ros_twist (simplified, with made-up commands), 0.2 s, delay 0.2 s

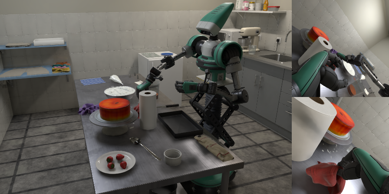R 613 76 965, 7 2 -100, 98 17 7, 0, tips 15 38 125, 21 50 125, 4 48 126, -13 47 122, -28 49 109. L 400 248 1119, 0 -100 -9, -100 0 0, 45, tips 15 -17 124, 21 -77 125, 4 -76 125, -13 -77 122, -28 -80 109. Base. Camera 1141 1676 1594, -31 -89 -34, -94 33 -1

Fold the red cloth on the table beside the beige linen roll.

right_twist: {linear: {x: -0.014, y: -0.004, z: 0.084}, angular: {x: 0.00, y: 0.00, z: 0.00}}
right_gripper: {position: 0.000}
right_thumb: {thumb_x: 0.000, thumb_y: 0.000, thumb_z: 0.000}
right_index: {index_x: 0.000, index_y: 0.000, index_z: 0.000}
right_middle: {middle_x: 0.000, middle_y: 0.000, middle_z: 0.000}
right_ring: {ring_x: 0.000, ring_y: 0.000, ring_z: 0.000}
right_little: {little_x: 0.000, little_y: 0.000, little_z: 0.000}
left_twist: {linear: {x: 0.000, y: 0.000, z: 0.000}, angular: {x: 0.00, y: 0.00, z: 0.00}}
left_gripper: {position: 0.045}
left_thumb: {thumb_x: 0.000, thumb_y: 0.000, thumb_z: 0.000}
left_index: {index_x: 0.000, index_y: 0.000, index_z: 0.000}
left_middle: {middle_x: 0.000, middle_y: 0.000, middle_z: 0.000}
left_ring: {ring_x: 0.000, ring_y: 0.000, ring_z: 0.000}
left_little: {little_x: 0.000, little_y: 0.000, little_z: 0.000}
cmd_vel: {linear: {x: 0.000, y: 0.000}, angular: {z: 0.00}}
